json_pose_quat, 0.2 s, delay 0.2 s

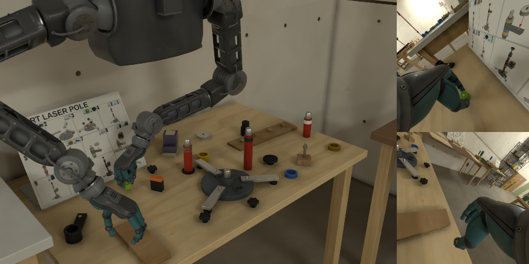R 299 -308 122, 0 0 -100, 75 67 0, 48, tips 15 15 124, 21 78 126, 4 78 125, -12 79 121. L -36 -113 33, 0 0 -100, -11 99 0, 9, tips 15 -31 124, 16 -65 125, 6 -44 64, -10 -42 56. Base. Camera 1099 -698 805, -71 56 -42, 63 78 -2
{"right": {"position": [0.299, -0.308, 0.122], "rotation": [0.002, 0.408, 0.913, 0.000], "gripper": 0.048, "thumb": [0.015, 0.015, 0.124], "index": [0.021, 0.078, 0.126], "middle": [0.004, 0.078, 0.125], "ring": [-0.012, 0.079, 0.121]}, "left": {"position": [-0.036, -0.113, 0.033], "rotation": [0.002, -0.055, 0.999, 0.001], "gripper": 0.009, "thumb": [0.015, -0.031, 0.124], "index": [0.016, -0.065, 0.125], "middle": [0.006, -0.044, 0.064], "ring": [-0.010, -0.042, 0.056]}, "base": [0.000, 0.000, 0.000]}

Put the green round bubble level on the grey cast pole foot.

{"right": {"ring": [-0.012, 0.078, 0.121]}, "left": {"position": [-0.009, -0.089, 0.090], "rotation": [0.001, -0.065, 0.998, 0.000], "gripper": 0.000, "thumb": [0.016, -0.044, 0.120], "index": [0.018, -0.052, 0.121], "middle": [0.006, -0.045, 0.063], "ring": [-0.010, -0.043, 0.056]}}
